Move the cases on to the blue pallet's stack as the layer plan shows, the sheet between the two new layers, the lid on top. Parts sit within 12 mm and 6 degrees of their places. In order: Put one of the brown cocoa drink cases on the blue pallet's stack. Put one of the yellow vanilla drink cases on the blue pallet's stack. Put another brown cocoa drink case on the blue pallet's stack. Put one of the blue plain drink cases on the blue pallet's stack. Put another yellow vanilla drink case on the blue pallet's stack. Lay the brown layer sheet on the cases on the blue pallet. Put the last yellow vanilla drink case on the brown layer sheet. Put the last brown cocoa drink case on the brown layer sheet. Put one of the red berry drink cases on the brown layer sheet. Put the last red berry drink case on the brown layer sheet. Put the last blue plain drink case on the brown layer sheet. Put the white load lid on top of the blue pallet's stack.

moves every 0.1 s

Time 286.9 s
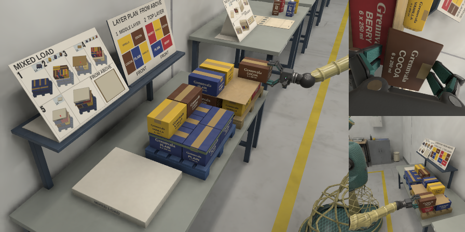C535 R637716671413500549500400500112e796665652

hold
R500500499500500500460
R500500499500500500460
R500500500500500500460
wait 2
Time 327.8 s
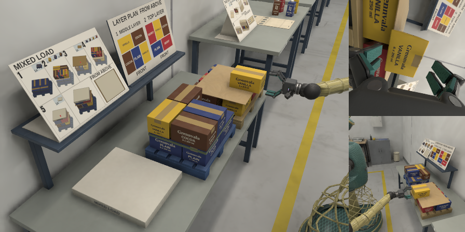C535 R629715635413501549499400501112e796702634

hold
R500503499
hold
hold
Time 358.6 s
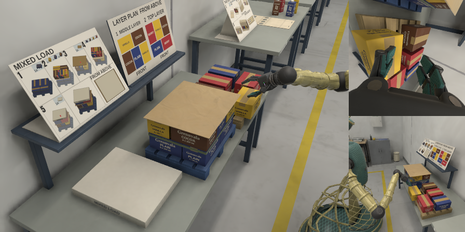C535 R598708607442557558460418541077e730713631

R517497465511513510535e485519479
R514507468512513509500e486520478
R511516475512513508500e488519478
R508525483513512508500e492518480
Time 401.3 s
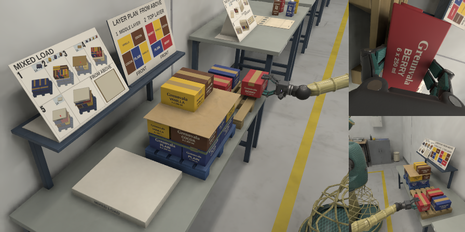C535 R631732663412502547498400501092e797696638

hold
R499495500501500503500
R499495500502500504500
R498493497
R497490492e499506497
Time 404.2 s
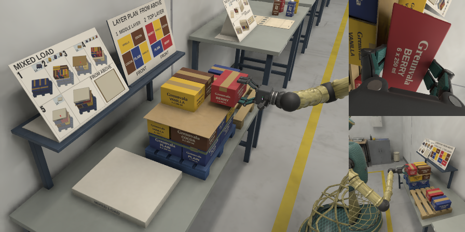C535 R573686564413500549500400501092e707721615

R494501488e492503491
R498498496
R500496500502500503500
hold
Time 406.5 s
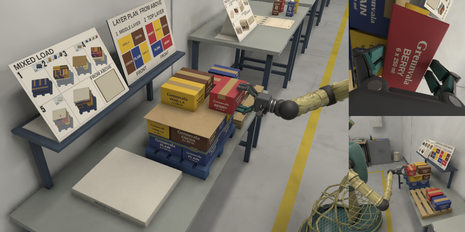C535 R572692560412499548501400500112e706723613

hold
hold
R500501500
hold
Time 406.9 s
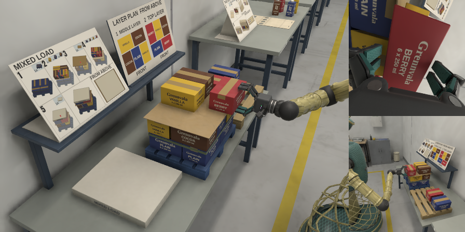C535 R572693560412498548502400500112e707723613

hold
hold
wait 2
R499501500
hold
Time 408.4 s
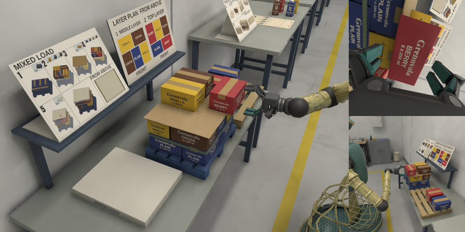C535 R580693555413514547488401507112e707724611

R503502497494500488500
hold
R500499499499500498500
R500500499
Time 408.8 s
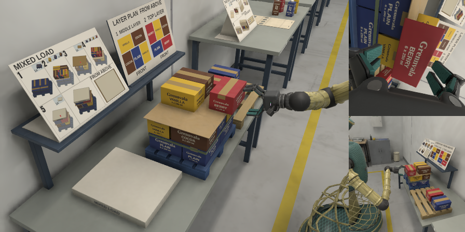C535 R581694554415526546478403512112e705724610

R500500500500500500460
R500500500500500500460
R500499500500500500460
R500499499500500500460
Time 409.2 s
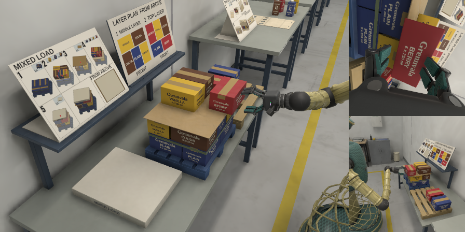C535 R581694554415526546478403512071e705724610

R500500499500500500460
R500500500500500500460
R500500500500500500460
R500500500500500500482
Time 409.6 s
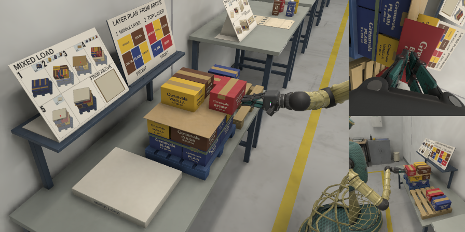C535 R581694554415526546478403512007e705724610

hold
hold
R499500500
R496500502
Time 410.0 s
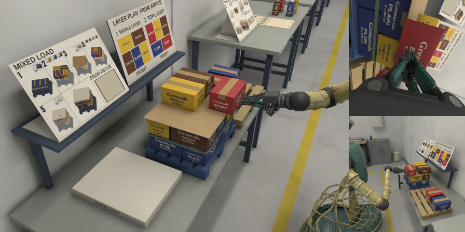C535 R580694554415526546477403512000e705724610

R492500505
R487500508
R483500509e494497500
R481500510e493497499
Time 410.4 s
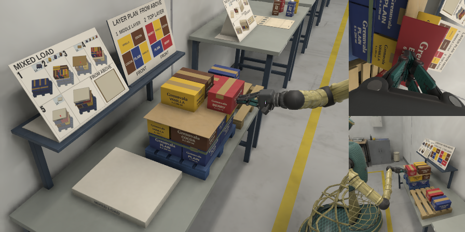C535 R575694558415526546477403512000e703723610

R479500511e492495500
R481500511
R485501509
R491501505
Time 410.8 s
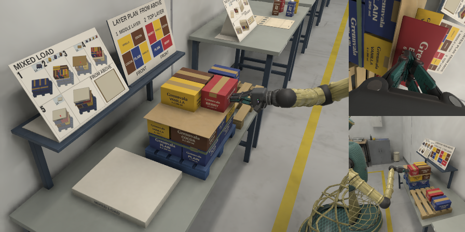C535 R568694561415526546478403512000e700721611

R496501503500501500500
hold
hold
R505499498
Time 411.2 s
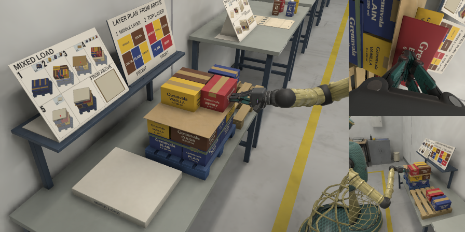C535 R568694561415526547478403512000e700721611

R513498497
R522497503499500498500e513503505
R528497513498500497500e522502512
R531499526497500495500e529497521
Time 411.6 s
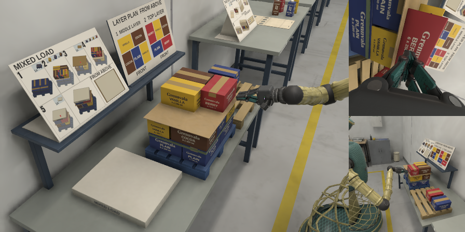C535 R578693564416529546475404514000e705721614

R531500538497500494500e535492527
R524500546497500493500e535488529
R516500550496500493500e531484528
R504500552496501493500e523481526
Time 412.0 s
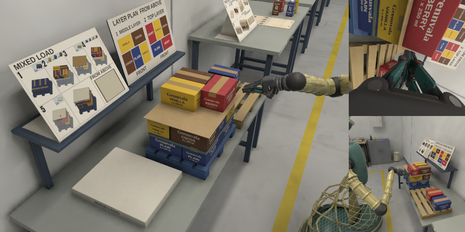C535 R587693584419540544465408519000e720717625

R496500554496501493500e517479523
R489501553496500493500e511480520
R485503550497500493500e506481517
R484503550497500494500e503481515
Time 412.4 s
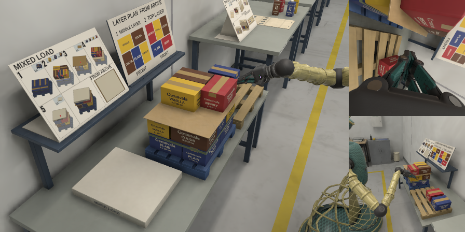C535 R582694607424550542456413524000e725708634

R484504549497500494500e502482513
R482507548497500494500e498484511
R478510549496500494500e493485508
R476511547496500494500e489486506
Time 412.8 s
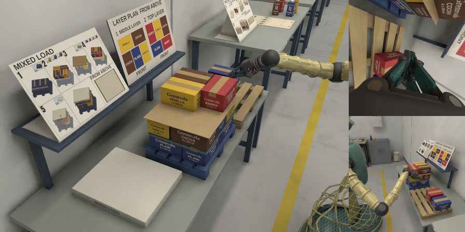C535 R574697628429559539449419529000e724701639

R474512545497500493500e484486504
R473513543497500493500e480486502
R471515541497500494500e477487500
R470516541497500494500e474487498
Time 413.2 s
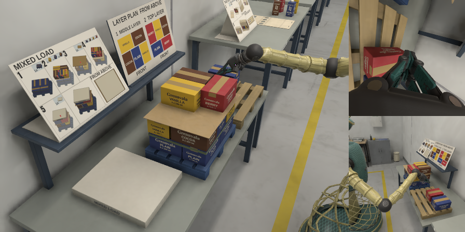C535 R562704647435567536441426533000e716695640

R470516541497500494500e472487496
R471515541497500494500e470485495
R472516542497500494500e468484494
R472517541497500494500e465482492
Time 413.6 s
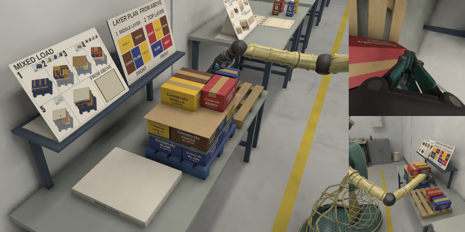C535 R549710666442575532435434537000e703688638

R472517541497500494500e461480489
R474514540498500494500e459479486
R477512538498500495500e458477485
R483509528499500496500e466481486
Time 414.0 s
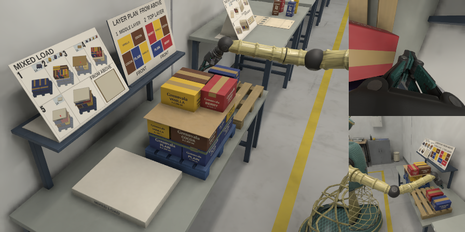C535 R539716683448581528429441539000e686679633

R489506517500501497500
R495504507
hold
R500500499500500500500
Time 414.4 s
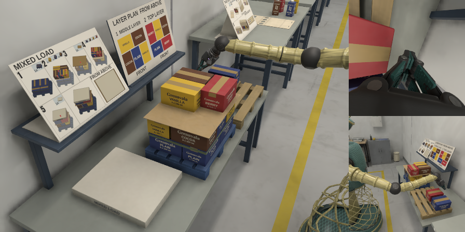C535 R537718686450582528429443540000e679675630

hold
hold
hold
hold
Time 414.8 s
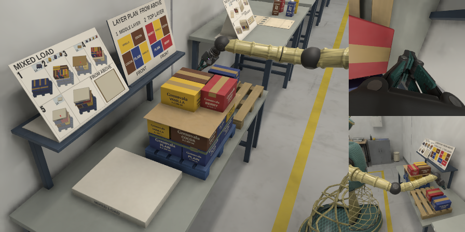C535 R537718686450582528429443540000e679675630

R499507500
R498514499
R499518499501499500500
R500517499
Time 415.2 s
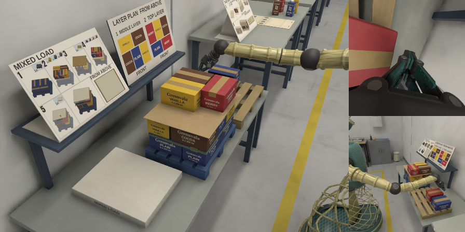C535 R537724686450582528428442539000e679677629

R502515500500500500500
R503512498
R509507495
R517502490e523516510
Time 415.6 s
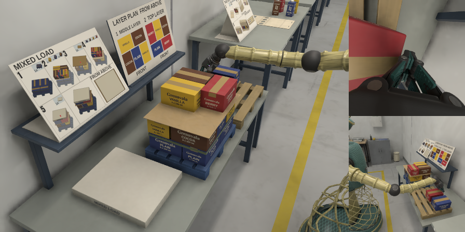C535 R539728684450582528428442539000e681680629

R526500486e533519514
R532501483e540520516
R535502482e542518516
R536502481e541517514
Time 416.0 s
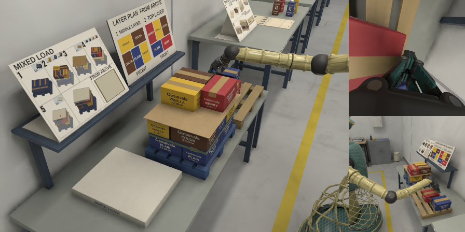C535 R552727677449581528429442539000e697687635

R536503480e540515512
R535503480e538514510
R536504480e537512509
R536505481e536511508
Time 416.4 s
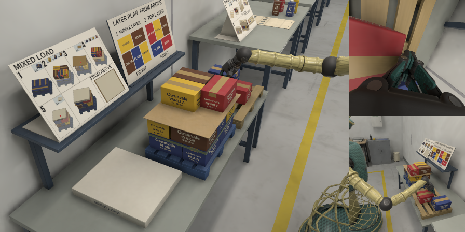C535 R567727668449581528429442539000e714693640

R536505481e536509507
R535505482e534508506
R527504486e526506504
R517504490
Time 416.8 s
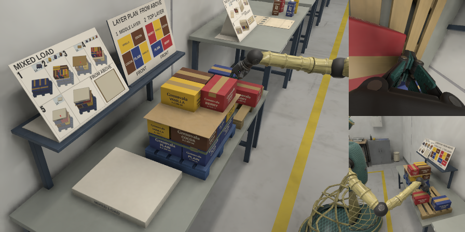C535 R579727662449581528429442539000e727696643

R508504495
hold
R502504499
hold
R502503499
R501496500
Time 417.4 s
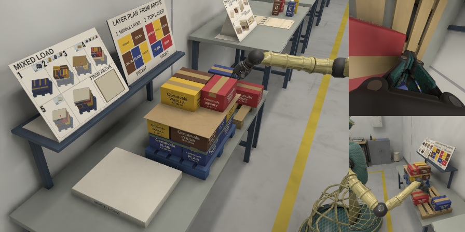C535 R581727661449582528428442539000e729696643

R501489501
R504479500
R509474496
R520474489501500502500e521483513
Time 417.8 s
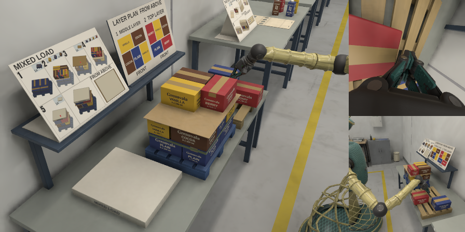C535 R584718660449581528429442539000e730693645

R531477482502500504540e534484514
R539478479503500506540e544493510
R541480475505500509540e549500505
R542486474506500512540e555505500
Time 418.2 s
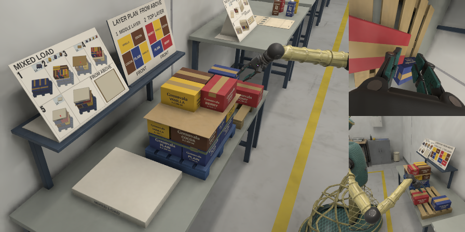C535 R600709650441573534436432535050e748689650

R542492475507500514540e557508496
R541498476508500515540e558511491
R538502478509500516540e556504492
R535508481509500516524e553499492
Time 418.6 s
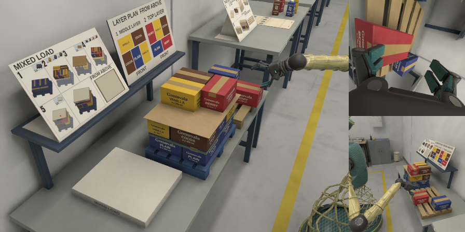C535 R617708641427554542453416526107e772692647

R532515483509499516500
R526523487509499516500
R520529490509500517500e535517481
R514534493509500517500
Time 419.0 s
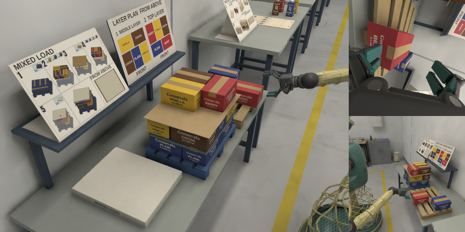C535 R627717636418533546471405516112e790696640

R509538495509500516500
R505542497509500516500
R501542498508500515500e509546460
R500535498506500511500e503532471
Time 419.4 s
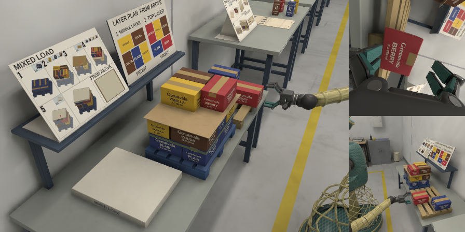C535 R629736635413506548495400503112e797712627

R500524499504500507500e498514488
R500511500e497503499
R500505499501500501500e498501500
hold
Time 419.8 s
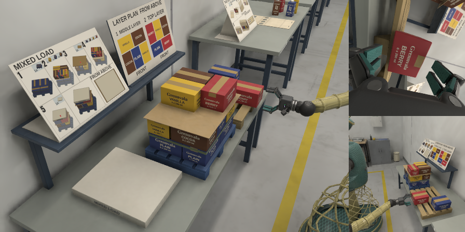C535 R629740634413500549500400500112e796715624

hold
R495499503
R489497507
R482497511500499500500
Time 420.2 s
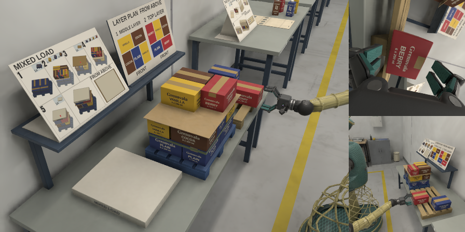C535 R626739637413500548500400500112e794715624

R479498513e483504503
R481499511e485505502
R486499507e488503502
R493499503e494501501
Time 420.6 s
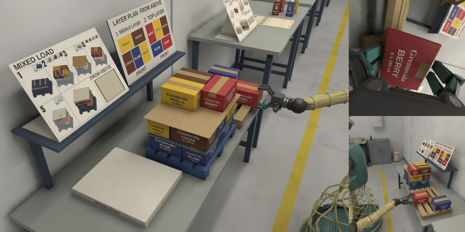C535 R619739641412500548500400500112e788717626

hold
hold
R500500500500500500460
R500500500500500500460
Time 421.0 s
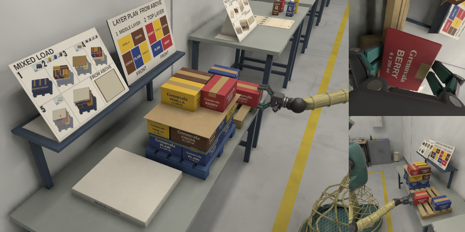C535 R619739641412500548500400500107e787717626

R500500499500500500460
R500499499500500500469
hold
R499497500
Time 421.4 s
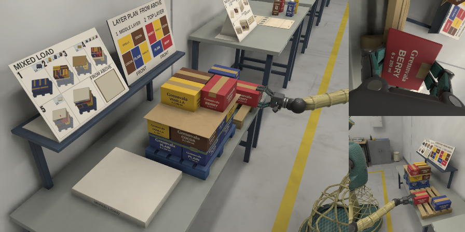C535 R619739641412500548500400500092e787717625

hold
R500494500
R500490499
R500484499
